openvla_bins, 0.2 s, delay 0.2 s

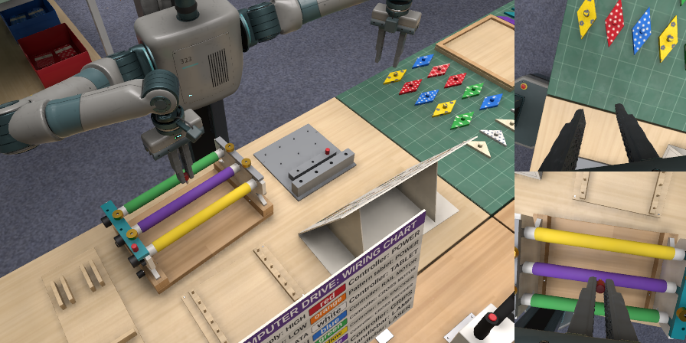R -176 9 1077, 6 65 76, -78 50 -36, 12. L 404 -346 1371, 5 65 76, 86 36 -37, 45. Base. Camera 1902, -6 -65 -76

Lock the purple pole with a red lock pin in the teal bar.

101 143 117 128 128 128 1 128 128 128 128 128 128 90 128 128 128
